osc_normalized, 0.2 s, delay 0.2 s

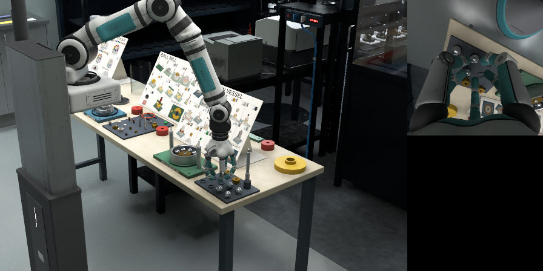R 394 -381 928, 0 1 -100, 49 87 0, 39, tips 0 -28 147, 27 -8 146, 16 22 147, -16 22 147, -26 -8 146. Base. Camera -778 -1733 1855, 58 71 -40, 78 -63 1

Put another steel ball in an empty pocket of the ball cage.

[-0.001, 0.001, -0.006, 0.000, 0.000, 0.000, 0.50, 0.000, 0.000, 0.000, 0.000, 0.000, 0.000, 0.000, 0.000, 0.000, 0.000, 0.000, 0.000, 0.000, 0.000, 0.000, 0.000, 0.000, 0.000]
